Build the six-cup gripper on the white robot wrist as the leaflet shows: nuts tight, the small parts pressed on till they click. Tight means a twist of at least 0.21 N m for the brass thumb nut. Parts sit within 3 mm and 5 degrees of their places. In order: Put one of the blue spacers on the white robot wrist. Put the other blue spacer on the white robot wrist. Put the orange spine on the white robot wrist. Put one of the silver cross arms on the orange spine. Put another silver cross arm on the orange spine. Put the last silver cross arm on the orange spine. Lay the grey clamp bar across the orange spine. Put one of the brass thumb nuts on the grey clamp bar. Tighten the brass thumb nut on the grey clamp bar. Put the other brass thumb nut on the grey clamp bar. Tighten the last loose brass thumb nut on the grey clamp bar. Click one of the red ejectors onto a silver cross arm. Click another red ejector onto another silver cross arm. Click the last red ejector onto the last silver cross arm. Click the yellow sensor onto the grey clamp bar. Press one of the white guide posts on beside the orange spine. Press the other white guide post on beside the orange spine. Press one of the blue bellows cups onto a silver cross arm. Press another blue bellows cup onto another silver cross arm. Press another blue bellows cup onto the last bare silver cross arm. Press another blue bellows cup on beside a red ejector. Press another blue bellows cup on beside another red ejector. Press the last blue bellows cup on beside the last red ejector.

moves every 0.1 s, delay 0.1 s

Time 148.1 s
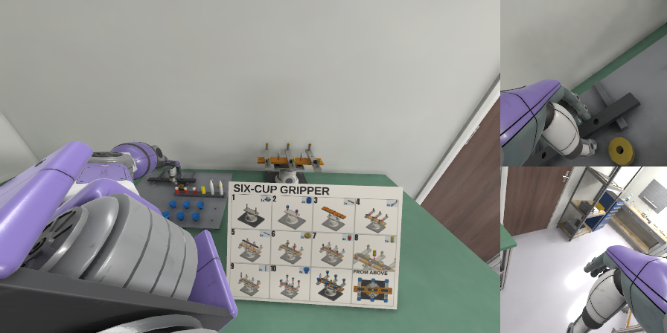C532 R616511163500600500596500529096t515488623i521606624m504606625r487607622e548507116 L411624418500600502495502400026t515474624i524433626m506433626r490460566e423552325 E563532

Lt500496500i500506500m500506500
Lt500496500i500507499m500506499
Lt500493498i499504498m500504498
Lt502479493i498509496m499509495r500500498
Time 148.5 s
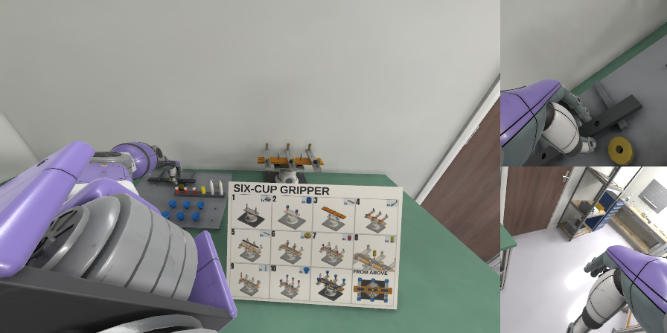C532 R616511163500600500596500529096t515488623i521606624m504606625r487607622e548507116 L411623418500600502495502400019t515473625i524439626m506439626r490460566e423552325 E563532

Lt503467486i497514494m499514492r500500497
Lt504466485i497516494m499516492r500500497
L500497500500500499500i498518493r500500497
L500493500i498518493r500500497
